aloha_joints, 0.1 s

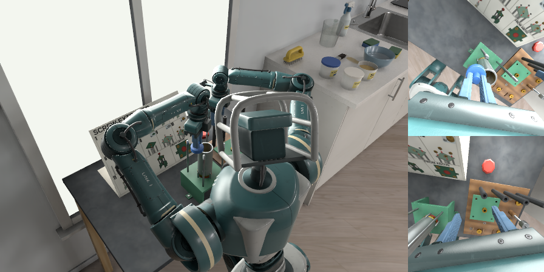R joints 114 52 -106 98 104 -91 21, 472 -271 204, 1 0 -100, 38 -93 0, 70. L joints 122 6 -94 94 -58 88 111, 349 -58 276, 0 0 -100, 42 -91 0, 17. Torso joints 356. Base. Camera -301 483 1090, 55 -49 -68, -65 -76 2
[2.132, 0.102, -1.636, 1.642, -1.014, 1.533, 1.939, 0.15, 1.995, 0.914, -1.856, 1.707, 1.823, -1.587, 0.370, 0.63, 0.356, 0.000, 0.000, 0.000]

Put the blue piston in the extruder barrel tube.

[2.130, -0.005, -1.620, 1.518, -1.007, 1.555, 1.901, 0.00, 1.995, 0.913, -1.855, 1.706, 1.823, -1.587, 0.370, 0.63, 0.356, 0.000, 0.000, 0.000]
